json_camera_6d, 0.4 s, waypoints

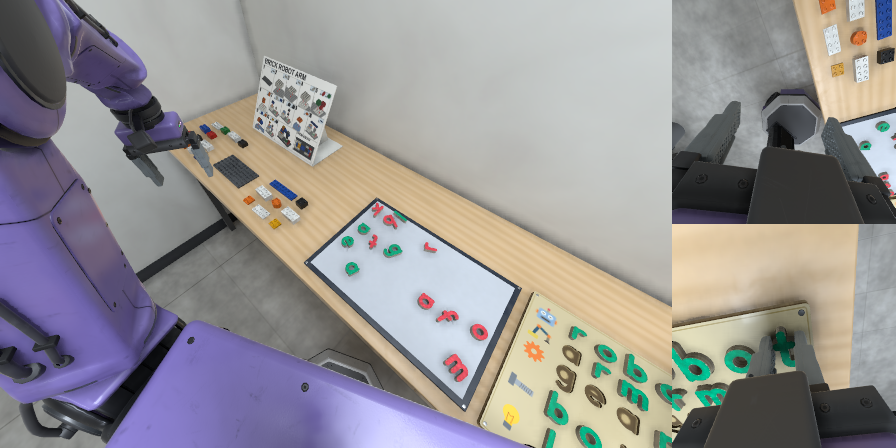R 752 378 449, 0 58 81, 73 56 -40, 25. L -337 -112 496, 0 59 81, 96 -23 17, 94. Base. Camera 604, 0 -59 -81
{"right": {"position": [0.752, 0.378, 0.449], "rotation": [0.686, -0.589, 0.427, 0.727, 0.558, -0.400], "gripper": 0.025}, "left": {"position": [-0.337, -0.112, 0.496], "rotation": [-0.287, -0.776, 0.561, 0.958, -0.233, 0.169], "gripper": 0.094}, "base": [0.000, 0.000, 0.000]}

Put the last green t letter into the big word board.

{"right": {"position": [0.752, 0.378, 0.451], "rotation": [0.680, -0.595, 0.428, 0.733, 0.553, -0.397], "gripper": 0.039}, "left": {"position": [-0.338, -0.112, 0.496], "rotation": [-0.282, -0.778, 0.561, 0.959, -0.226, 0.168], "gripper": 0.094}, "base": [0.000, 0.000, 0.000]}
